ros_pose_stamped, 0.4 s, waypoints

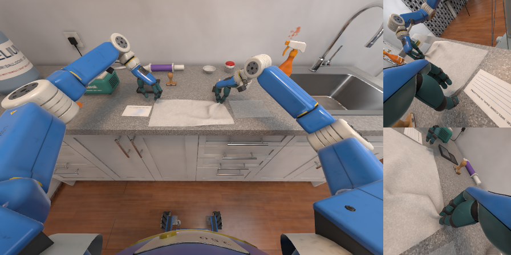R 653 -144 934, 0 1 -100, 68 74 0, 0, tips 15 42 125, 22 53 126, 5 52 126. L 653 196 959, 1 4 -100, 25 97 4, 32, tips 15 -23 124, 21 -70 126, 5 -70 125. Base. Head 0 49. Camera 132 1 1326, 66 0 -75, 0 -100 0
right_pose: {position: {x: 0.6529, y: -0.1444, z: 0.9340}, orientation: {x: -0.363, y: -0.932, z: -0.003, w: 0.000}}
right_gripper: {position: 0.0000}
right_thumb: {thumb_x: 0.0147, thumb_y: 0.0415, thumb_z: 0.1252}
right_index: {index_x: 0.0220, index_y: 0.0530, index_z: 0.1261}
right_middle: {middle_x: 0.0047, middle_y: 0.0518, middle_z: 0.1257}
left_pose: {position: {x: 0.6530, y: 0.1961, z: 0.9588}, orientation: {x: 0.127, y: 0.992, z: 0.020, w: 0.001}}
left_gripper: {position: 0.0321}
left_thumb: {thumb_x: 0.0153, thumb_y: -0.0230, thumb_z: 0.1241}
left_index: {index_x: 0.0213, index_y: -0.0699, index_z: 0.1255}
left_middle: {middle_x: 0.0046, middle_y: -0.0703, middle_z: 0.1252}
base: {forward: 0.0000, left: 0.0000, turn_left: 0.000}
head: {pan: -0.001, tilt: 0.850}

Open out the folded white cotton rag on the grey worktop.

right_pose: {position: {x: 0.6528, y: -0.1450, z: 0.9341}, orientation: {x: -0.358, y: -0.934, z: 0.000, w: -0.003}}
right_thumb: {thumb_x: 0.0188, thumb_y: 0.0730, thumb_z: 0.1106}
right_index: {index_x: 0.0189, index_y: 0.0316, index_z: 0.1160}
right_middle: {middle_x: 0.0050, middle_y: 0.0415, middle_z: 0.1198}
left_pose: {position: {x: 0.6710, y: 0.1959, z: 0.9565}, orientation: {x: 0.139, y: 0.990, z: 0.023, w: -0.001}}
left_gripper: {position: 0.0325}
left_thumb: {thumb_x: 0.0151, thumb_y: -0.0224, thumb_z: 0.1245}
left_index: {index_x: 0.0209, index_y: -0.0703, index_z: 0.1258}
left_middle: {middle_x: 0.0047, middle_y: -0.0708, middle_z: 0.1254}
base: {forward: -0.0005, left: 0.0003, turn_left: -0.001}
head: {pan: -0.007, tilt: 0.855}
